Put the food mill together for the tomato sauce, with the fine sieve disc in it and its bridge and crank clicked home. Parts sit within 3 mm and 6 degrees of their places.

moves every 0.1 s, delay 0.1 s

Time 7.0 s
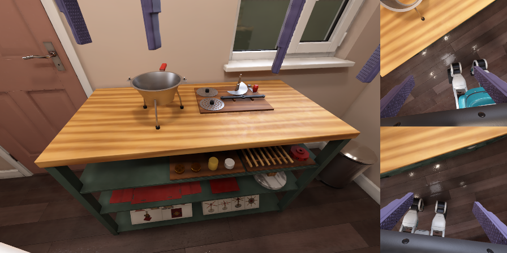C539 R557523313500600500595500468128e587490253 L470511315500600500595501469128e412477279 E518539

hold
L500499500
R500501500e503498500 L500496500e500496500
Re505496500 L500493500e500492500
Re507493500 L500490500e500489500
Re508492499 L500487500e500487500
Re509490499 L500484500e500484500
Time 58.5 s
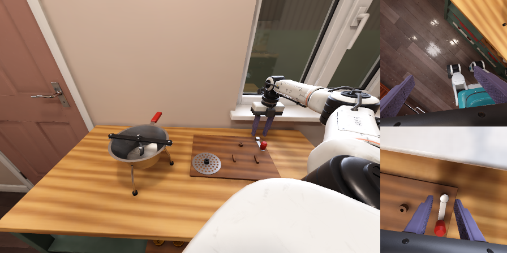C534 R588617398500600500600500497046e593542324 L404514231500600500565501576128e416480164 E450534

R501515501500500500491
R501516501
R502514501
R501508501
hold
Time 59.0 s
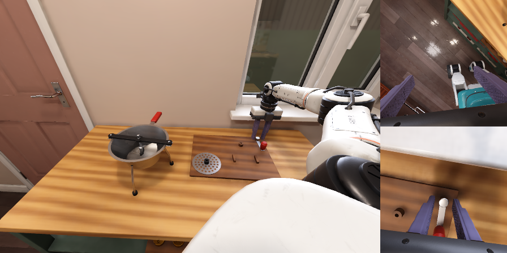C534 R589623398500600499600500497037e592542325 L404514231500600500565501576128e416479164 E450534

R500500500
R500500500500500500463
R500500500
hold
hold
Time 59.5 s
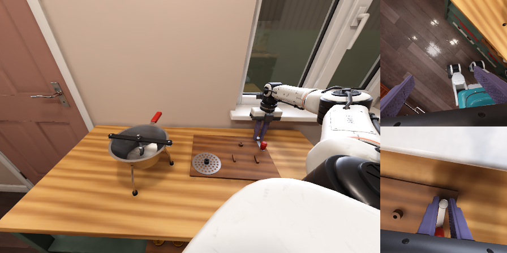C534 R589624399500600499600500497021e592542325 L404514231500600500565501576128e416479164 E450534

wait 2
R497489499500501500500
R490478497500503500500
R475473492500509500500
R461474487500515500500
R455475485500517500500
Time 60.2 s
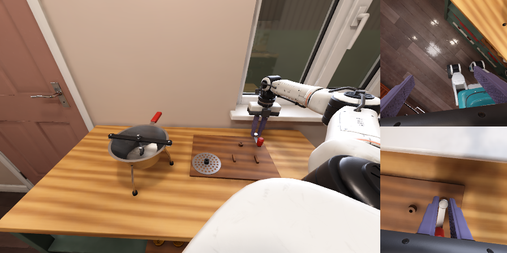C534 R579613396500600501599500484021e595542322 L404514231499600500565501576128e416479164 E450534

R454475484499517500500
R455475484499518501500
R455475485499518501500
R455475484499518501500
R455476483499518501500
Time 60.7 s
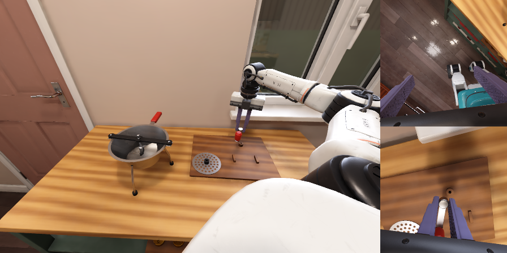C534 R557601388500600501589500455021e595541323 L404514231499600500565501576128e416479164 E450534

R455476483499518500500
R454476483499518500500
R453476484499518501500
R454476484500517501500
R453477483500517501500e476485514 Le500500500
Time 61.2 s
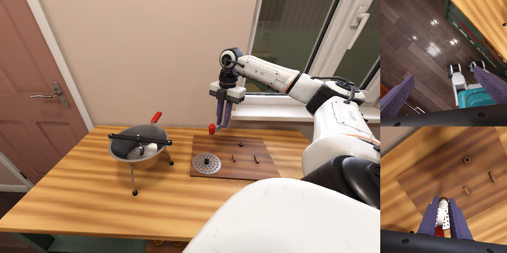C534 R532588379500600500569500428021e587538329 L404514231499600500565501576128e416479164 E450534

R452478483499518500500
R452478483499518500500
R452482481500518501500
R452484481500518501500
R452485482500518501500
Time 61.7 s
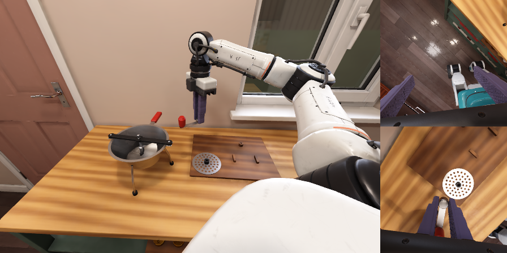C534 R506576370500600501541500409021e572530337 L404514231499600500565501576128e416479164 E450534

R452487484500518501500
R452488485500518501500
R450490484500518501500e460484503
R449491483500517501500
R449492482500517501500
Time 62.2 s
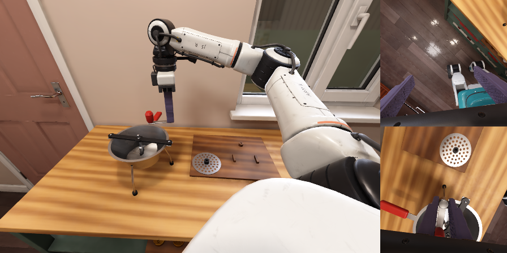C534 R476569360501600500505500400021e546520341 L404514231499600500565501576128e416479164 E450534

R449494481500518501500
R452500483500516500500
R458506485500513501500
R475514490501508501500
R492519496
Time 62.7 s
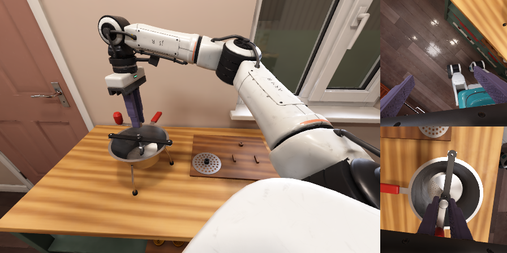C534 R454570352500600500480500402021e527517339 L404514231499600500565501576128e416479164 E450534

R500514500
hold
hold
hold
hold
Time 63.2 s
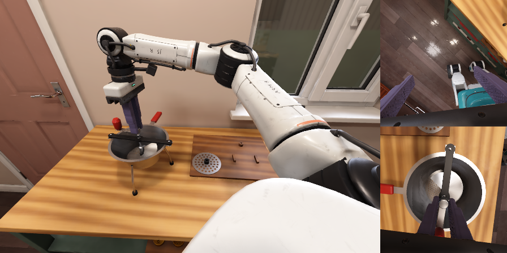C534 R453575352500600500479500402021e526520339 L404514231500600500565501576128e416479164 E450534

R501502499
R501504498
R501505499500501500500
R500506500
R500506500
R500506500
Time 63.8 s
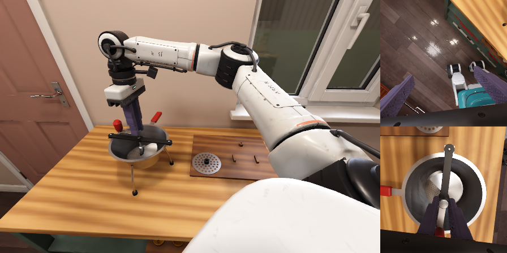C534 R453577351500600500478501402021e527521339 L404514231500600500565501576128e416479164 E450534

R500506500
R500506500
R499506500
R499505500
R499505500
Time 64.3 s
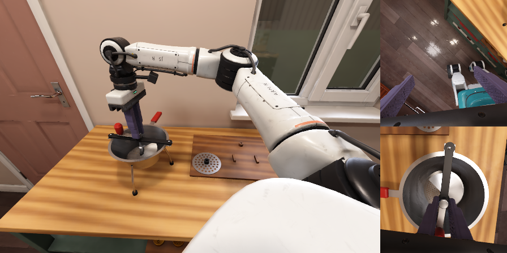C534 R453580352500600500478500402021e527522340 L404514231500600500565501576128e416479164 E450534

R499507500
hold
hold
R500502501
R501497501
R501496501
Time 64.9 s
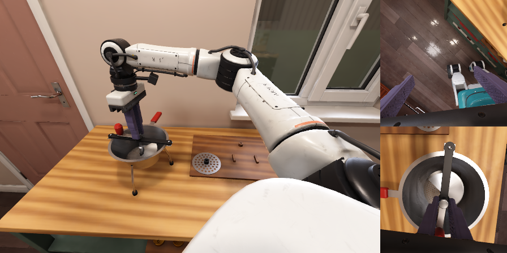C534 R453580352500600500478500402021e527522340 L404514231499600500565501576128e416480164 E450534

R500496500
hold
hold
hold
R500501500
R500504500500500500525
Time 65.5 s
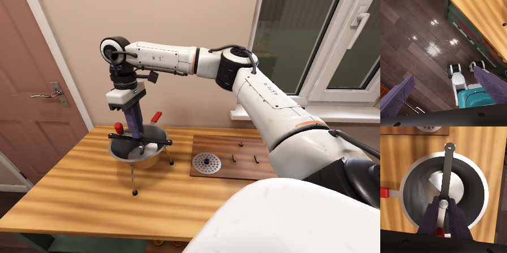C534 R453580352500600500478500402021e527522340 L404514231500600500565501576128e416479164 E450534

hold
hold
hold
hold
hold
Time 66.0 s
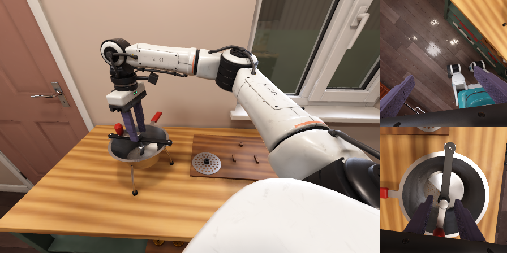C534 R453581352500600500478500402046e527522340 L404514231500600500565501576128e416479164 E450534

R499498500500500500509
R499487501e499491498
R500473499500500500516e499486496
R506462493e504483496
R513459485500500500517e511483496
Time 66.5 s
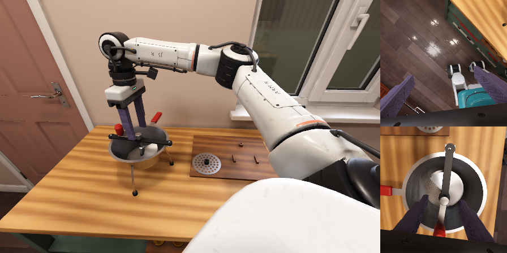C534 R454573351500600500478500402071e527518339 L404514231499600500565501576128e416479164 E450534

R523467473
R532479464500500500515
R536486461
R537489462499500499507
R530493469
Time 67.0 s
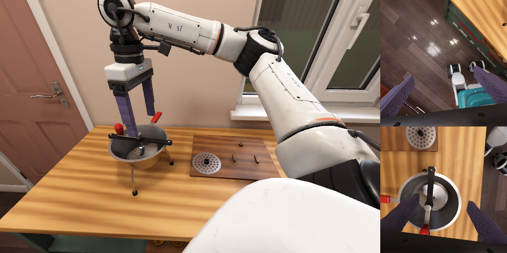C534 R466559337499600501478501402103e539513339 L404514231500600500565500576128e416479164 E450534

R520496478
R510499488
R503500496
hold
hold
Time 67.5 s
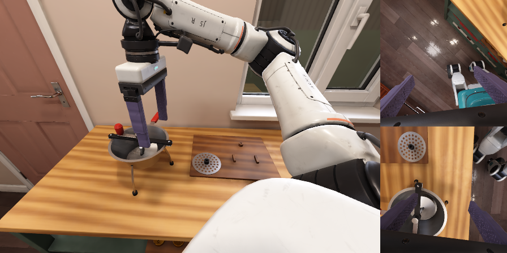C534 R476557326500600501478501402110e547513339 L404514231500600500565501576128e416479164 E450534

hold
hold
hold
hold
hold
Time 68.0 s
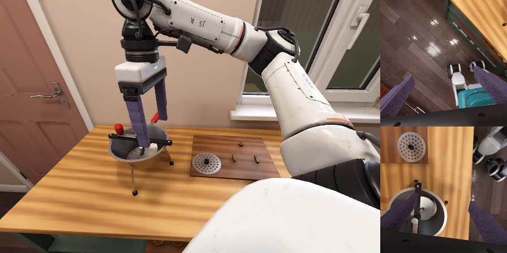C534 R476557326500600500478500402110e546513339 L404514231500600500565501576128e416479164 E450534

hold
hold
hold
hold
hold
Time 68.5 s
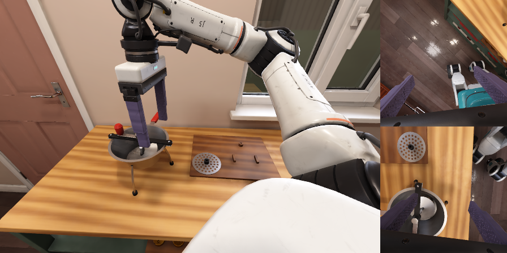C534 R476557326500600500478500402110e546513339 L404514231500600500565501576128e416479164 E450534

done
